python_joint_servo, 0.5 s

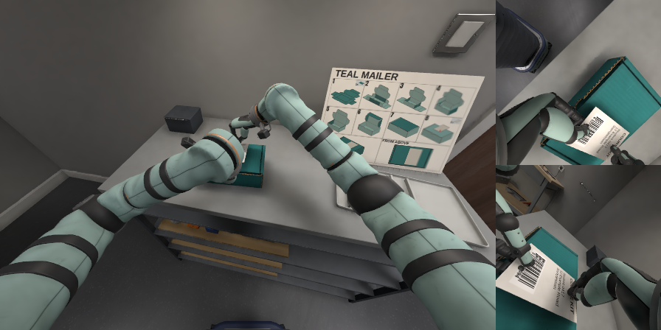R joints 82 23 -32 69 92 -85 8, 646 32 928, 6 12 -99, 46 88 14, 0, tips 11 42 102, 18 37 103, 3 39 104. L joints 73 30 -43 116 90 -137 -63, 555 45 929, 94 -12 -32, 32 -2 95, 0, tips 14 -33 104, 18 -42 105, 4 -41 105. Torso joints 155. Base. Head 0 31. Camera 212 0 1268, 70 0 -72, 0 -100 0
right.servo_j([1.438, 0.400, -0.558, 1.198, 1.605, -1.486, 0.148])
right.gripper.move(0.000)
right.move_thumb(0.011, 0.042, 0.102)
right.move_index(0.018, 0.037, 0.103)
right.move_middle(0.003, 0.039, 0.104)
left.servo_j([1.272, 0.532, -0.745, 2.017, 1.567, -2.385, -1.096])
left.gripper.move(0.000)
left.move_thumb(0.014, -0.033, 0.104)
left.move_index(0.018, -0.042, 0.105)
left.move_middle(0.004, -0.041, 0.105)
torso.move(0.155)
base.move(0.000, 0.000, 0.000)
head.move(-0.001, 0.549)

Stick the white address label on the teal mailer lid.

right.servo_j([1.438, 0.401, -0.558, 1.202, 1.606, -1.487, 0.152])
right.move_thumb(0.018, 0.072, 0.079)
right.move_index(0.015, 0.016, 0.089)
right.move_middle(0.005, 0.028, 0.097)
left.servo_j([1.293, 0.530, -0.734, 1.995, 1.635, -2.415, -1.076])
left.move_thumb(0.015, -0.047, 0.099)
left.move_index(0.017, -0.033, 0.102)
left.move_middle(0.003, -0.038, 0.103)
head.move(-0.003, 0.549)
